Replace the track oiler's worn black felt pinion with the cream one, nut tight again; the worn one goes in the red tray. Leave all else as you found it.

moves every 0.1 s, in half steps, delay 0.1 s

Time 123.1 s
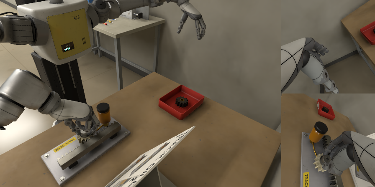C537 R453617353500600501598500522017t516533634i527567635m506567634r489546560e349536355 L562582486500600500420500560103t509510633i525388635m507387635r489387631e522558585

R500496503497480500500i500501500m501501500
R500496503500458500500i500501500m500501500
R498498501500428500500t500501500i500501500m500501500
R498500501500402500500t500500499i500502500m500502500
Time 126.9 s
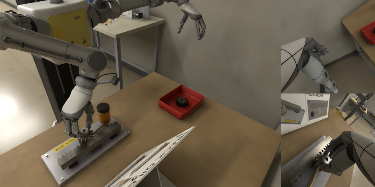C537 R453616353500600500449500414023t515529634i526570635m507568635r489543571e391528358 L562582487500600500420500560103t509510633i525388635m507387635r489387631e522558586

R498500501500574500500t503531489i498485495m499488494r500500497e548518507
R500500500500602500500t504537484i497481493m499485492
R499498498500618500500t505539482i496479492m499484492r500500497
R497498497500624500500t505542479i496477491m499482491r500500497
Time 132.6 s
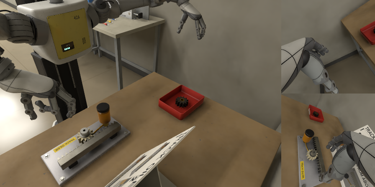C537 R438588343500600500599500513079t511503634i526599635m507599635r489543571e332531363 L562582486500600500420500560103t509510633i525388635m507387635r489387631e522558585

hold
hold
hold
hold
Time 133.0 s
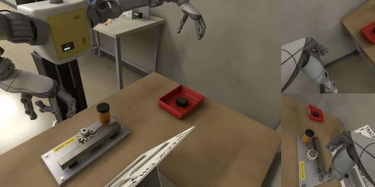C537 R438588343500600500599500513079t511503634i526599635m507599635r489543571e332531363 L562582486500600500420500560103t509510633i525388635m507387635r489387631e522558585

hold
hold
hold
hold
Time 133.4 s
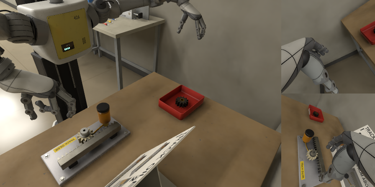C537 R438588343500600500599500513079t511503634i526599635m507599635r489543571e332531363 L562582486500600500420500560103t509510633i525388635m507387635r489387631e522558585

done
